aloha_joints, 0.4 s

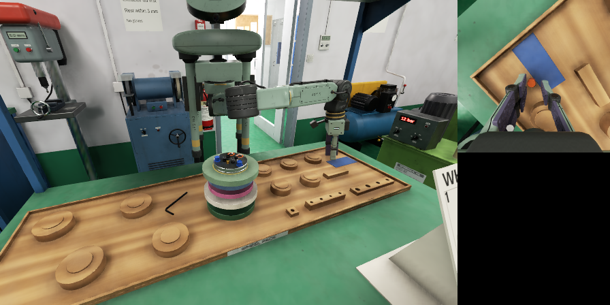R joints -3 104 -86 109 99 -84 43, 474 433 36, 4 13 -99, 94 -34 0, 27. Torso joints 617. Base. Camera 1175 -23 418, -89 6 -45, 7 100 -1
[-0.060, 1.811, -1.495, 1.902, 1.732, -1.460, 0.748, 0.23, 0.617, 0.000, 0.000, 0.000]

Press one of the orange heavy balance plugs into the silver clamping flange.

[-0.059, 1.802, -1.506, 1.913, 1.713, -1.449, 0.758, 0.00, 0.617, 0.000, 0.000, 0.000]
